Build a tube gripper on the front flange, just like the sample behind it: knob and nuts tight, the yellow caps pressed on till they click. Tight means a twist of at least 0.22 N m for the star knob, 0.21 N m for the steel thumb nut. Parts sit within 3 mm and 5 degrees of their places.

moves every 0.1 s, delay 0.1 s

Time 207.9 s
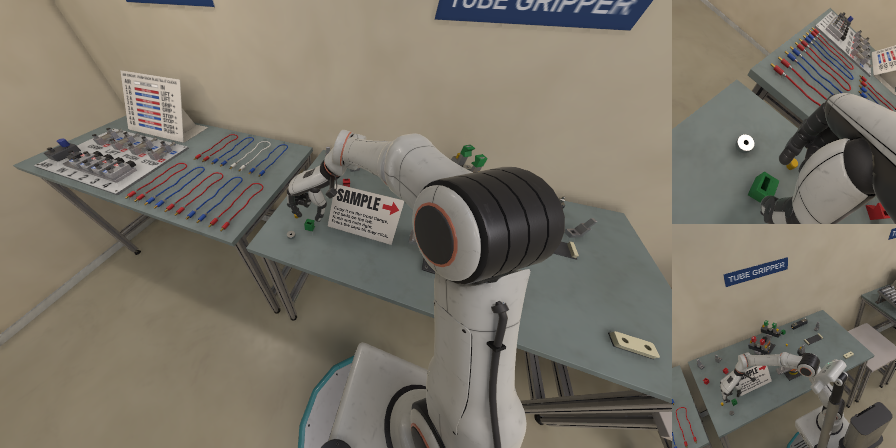C550 R477644381500600499404500528030t521531677i522602678m509562605r486557594l470556585e536544284

R501518499
R501514500
R501510499
R500506499
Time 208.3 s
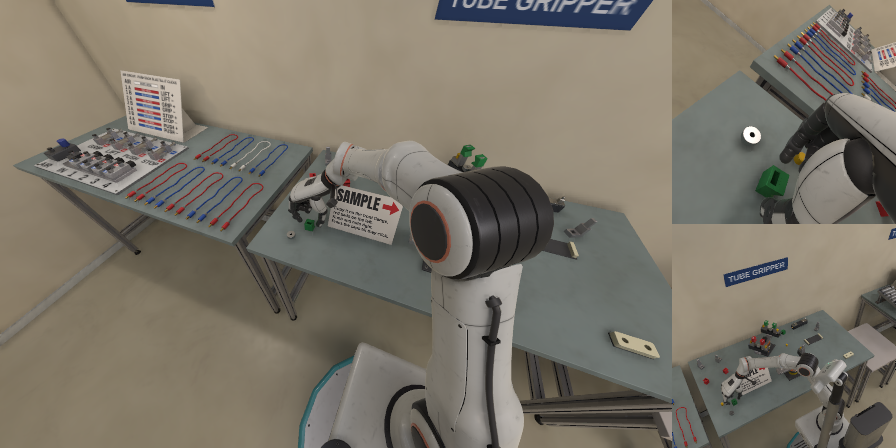C550 R477652381500600500404500529031t521530677i521603678m509562605r486557594l470556585e536545286

R500502499
hold
hold
R499500498t500506500i500496500
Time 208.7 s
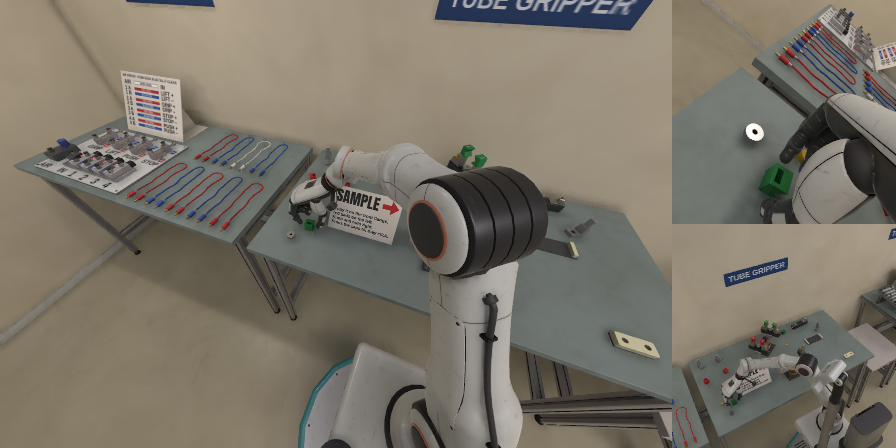C550 R477653381499600500404499529031t521530677i521603678m509562605r486557594l470556585e536545286

hold
R499500498t500506500i500496500
Rt500504500i500496500
Rt500504500i500496500
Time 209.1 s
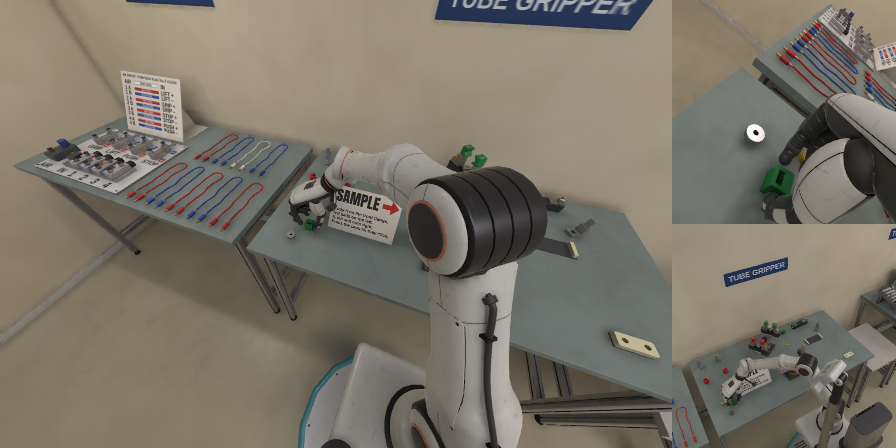C550 R476654381500600500404499529023t521536677i522600678m509562605r486557594l470556585e535545286

Rt500504500i500496500
Rt500504500i500496500
Rt500504500i500496500
Rt500504500i500496500
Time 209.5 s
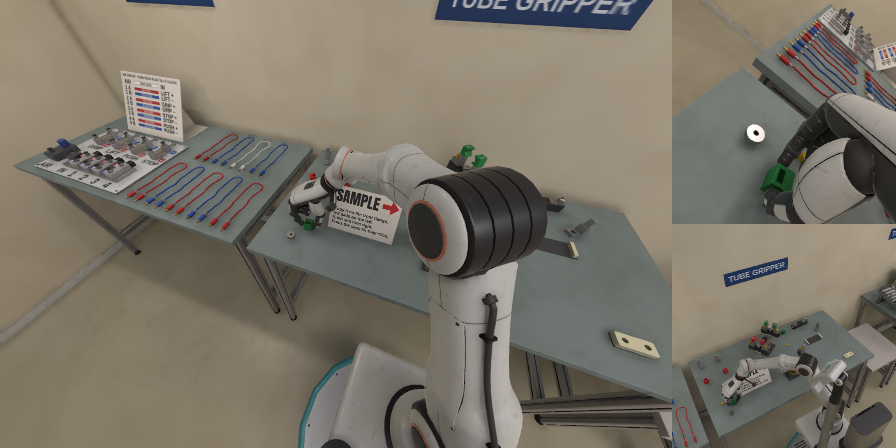C550 R476654381499600500404499529016t522541677i522595678m509562605r486557594l470556585e535545286

Rt500504500i500496500
Rt500501500i500496500
Rt500503499i500497499r500500499l500500499
Rt500509497i500492497m500500497r500500496l500500497
Rt501515496i502487496m500500495l501500496
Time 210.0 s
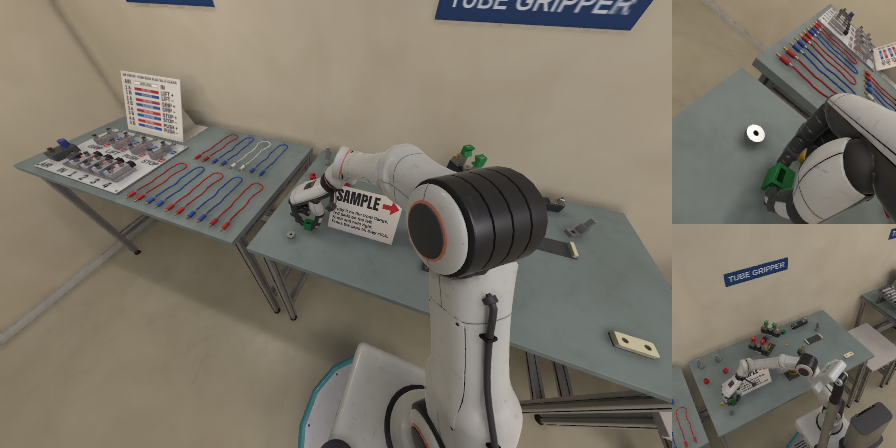C550 R476654381499600500404499529012t522543677i522592678m509562605r486557594l470556585e535545286

Rt501514496r500500496l501501496
Rm500500495r500500496l501501496
Ri501487496m500500496r500500496l501501497
Rm500500496r500501496l500501497
